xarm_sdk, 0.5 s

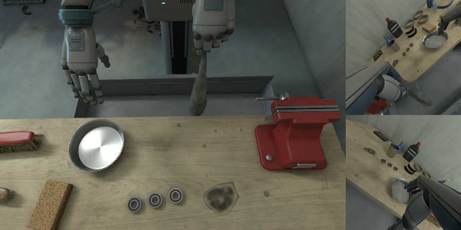R 522 -181 1044, 0 0 -100, 100 0 0, 93, tips 15 -10 122, 21 103 119, 4 105 123, -13 105 119, -28 101 98. L 469 62 1109, -19 1 -98, -98 5 19, 0, tips 17 -48 120, 16 -61 122, 7 -34 71, -8 -29 64, -17 -31 56. Camera 804 21 1438, -43 -5 -90, -3 100 -4
right.set_servo_cartesian([521.9, -180.6, 1044.5, -180.0, 0.0, 90.0])
right.set_gripper_position(850)
right.move_thumb(14.8, -9.7, 122.0)
right.move_index(21.3, 103.4, 119.1)
right.move_middle(3.9, 105.1, 122.9)
right.move_ring(-12.6, 105.4, 119.5)
right.move_little(-28.4, 101.5, 98.4)
left.set_servo_cartesian([469.3, 61.9, 1109.3, 168.9, 0.1, -92.7])
left.set_gripper_position(0)
left.move_thumb(16.8, -47.9, 120.2)
left.move_index(15.9, -61.1, 121.9)
left.move_middle(6.6, -33.6, 71.4)
left.move_ring(-8.2, -29.0, 63.9)
left.move_little(-17.3, -31.3, 56.1)

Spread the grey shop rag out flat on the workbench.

right.set_servo_cartesian([522.0, -180.5, 1044.4, -180.0, 0.0, 90.0])
left.set_servo_cartesian([473.8, 58.0, 1016.3, 176.5, 0.0, -89.8])
left.move_thumb(18.7, -67.4, 109.1)
left.move_index(19.7, -42.8, 116.2)
left.move_middle(6.9, -32.8, 69.7)
left.move_ring(-8.6, -29.3, 63.2)
left.move_little(-16.7, -31.4, 56.7)
